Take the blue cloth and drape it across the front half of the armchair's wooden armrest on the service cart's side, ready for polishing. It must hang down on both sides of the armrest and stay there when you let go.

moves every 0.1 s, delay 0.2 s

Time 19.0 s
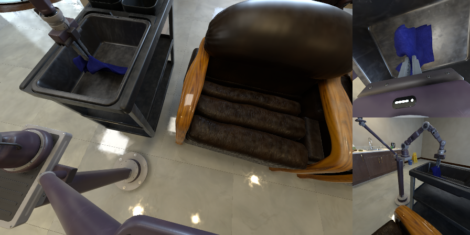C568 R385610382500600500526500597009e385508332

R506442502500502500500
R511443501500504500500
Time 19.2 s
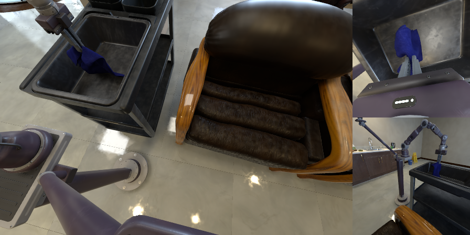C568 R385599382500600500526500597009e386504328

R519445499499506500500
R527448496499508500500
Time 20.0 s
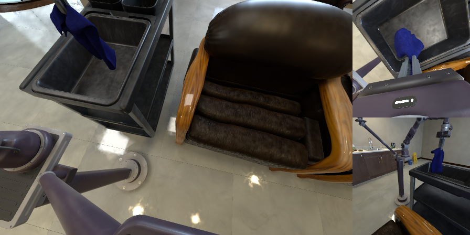C568 R403561380500600501544499590009e394494318

hold
R500500500
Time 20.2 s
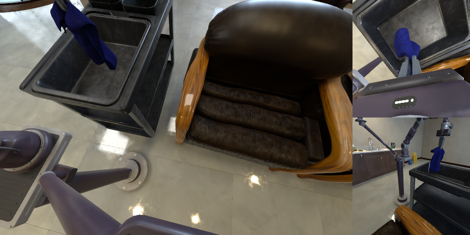C568 R405560379500600500546500589009e395495318

hold
hold
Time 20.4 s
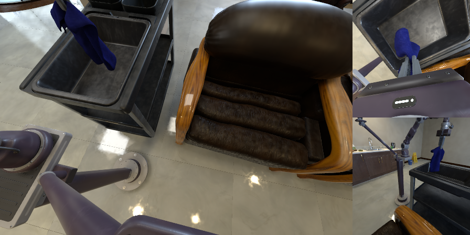C568 R405560379500600500546500589009e395495318

hold
hold
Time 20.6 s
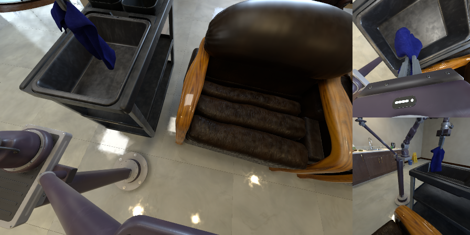C568 R405560379500600500546500589009e395495318

hold
hold
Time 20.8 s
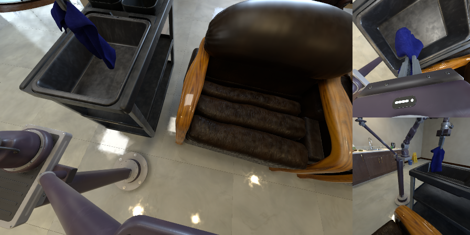C568 R405560379500600500546500589009e395495318

hold
hold
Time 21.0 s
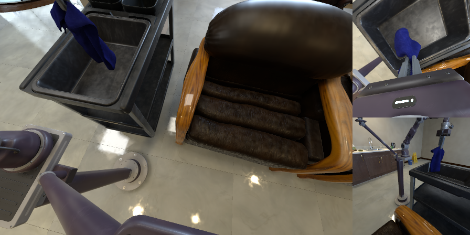C568 R405560379500600500546500589009e395495318

hold
hold
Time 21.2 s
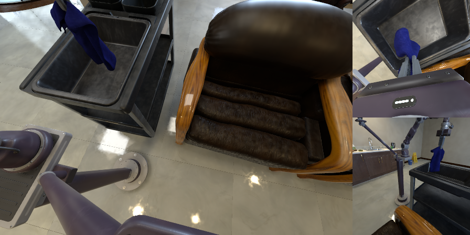C568 R405560379500600500546500589009e395495318

hold
hold
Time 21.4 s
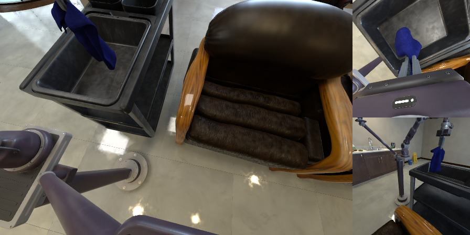C568 R405560379500600500546500589009e395495318

hold
hold
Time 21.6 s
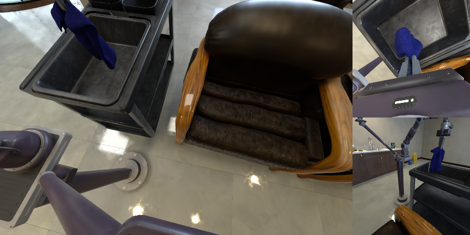C568 R405560379500600500546500589009e395495318

hold
hold
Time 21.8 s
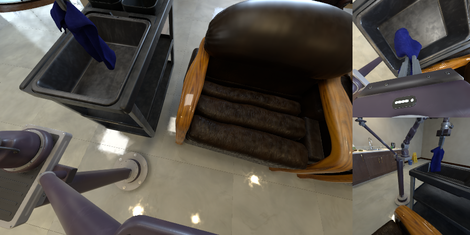C568 R405560379500600500546500589009e395495318

hold
hold
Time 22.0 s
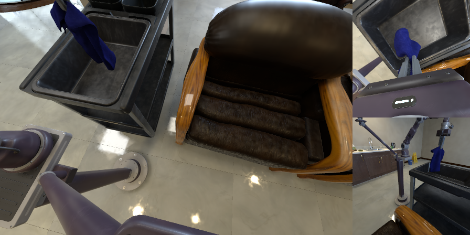C568 R405560379500600500546500589009e395495318

hold
hold
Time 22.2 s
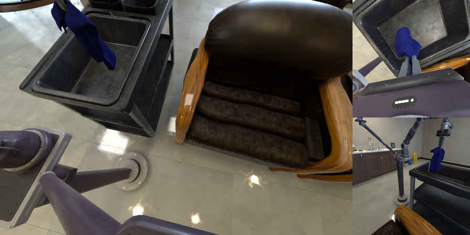C568 R405560379500600500546500589009e395495318

hold
hold
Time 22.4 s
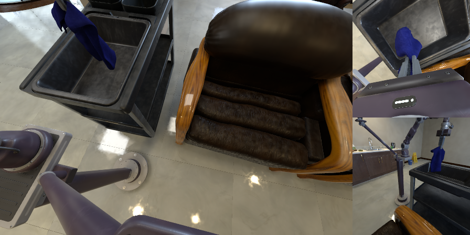C568 R405560379500600500546500589009e395495318

hold
hold
